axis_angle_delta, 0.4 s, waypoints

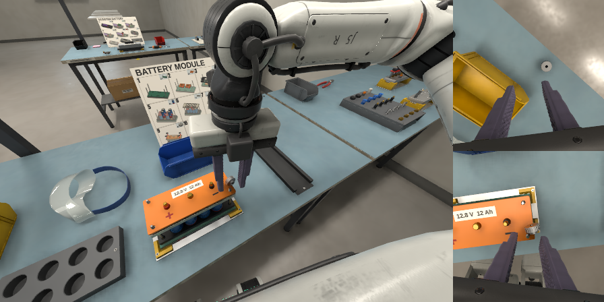R 324 -84 139, 0 0 -100, -8 -100 0, 37. L 430 620 112, 1 -3 -100, 49 87 -2, 45. Base. Camera 148 -23 426, 68 -20 -71, -28 -96 0

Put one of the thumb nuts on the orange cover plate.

right position: 0.0 0.0 0.0
left position: 0.9 4.7 -5.8; rotation: 0.71 0.13 0.69 2.4; gripper: 4.1
base: 0.0 0.0 0.0
